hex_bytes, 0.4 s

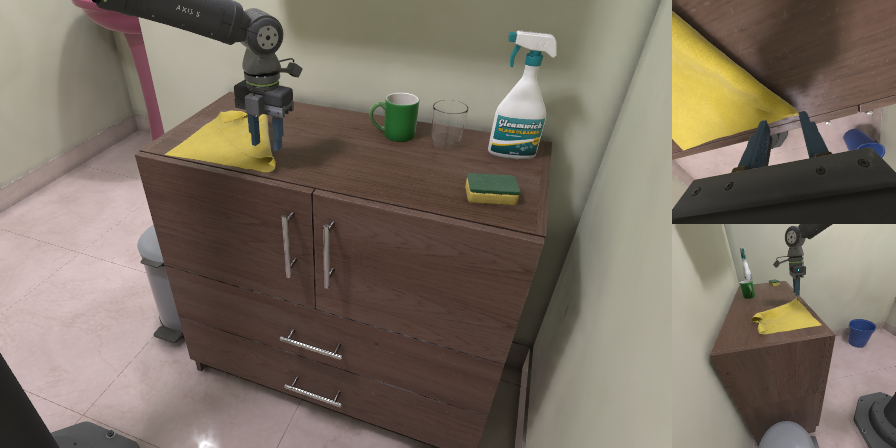R -146 465 931, -2 100 1, 91 2 -41, 43. Camera 1042, 0 59 81, 100 0 0

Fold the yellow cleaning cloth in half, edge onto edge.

A204A68067A28006969BE
